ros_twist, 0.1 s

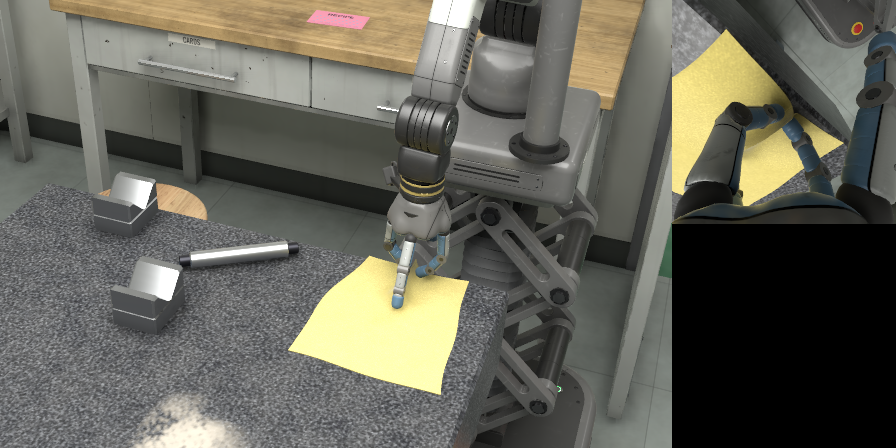R 58 372 833, 0 -1 -100, -100 1 0, 3, tips 0 -9 122, 84 0 118, 0 7 120, -80 0 120. Camera -209 1466 1650, 28 -79 -55, -94 -35 3

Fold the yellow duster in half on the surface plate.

twist: {linear: {x: 0.000, y: 0.000, z: 0.000}, angular: {x: 0.00, y: 0.00, z: 0.00}}
gripper: {position: 0.006}
thumb: {thumb_x: 0.000, thumb_y: 0.000, thumb_z: 0.000}
index: {index_x: 0.000, index_y: 0.000, index_z: 0.000}
middle: {middle_x: 0.000, middle_y: 0.000, middle_z: 0.000}
ring: {ring_x: -0.023, ring_y: 0.000, ring_z: -0.022}
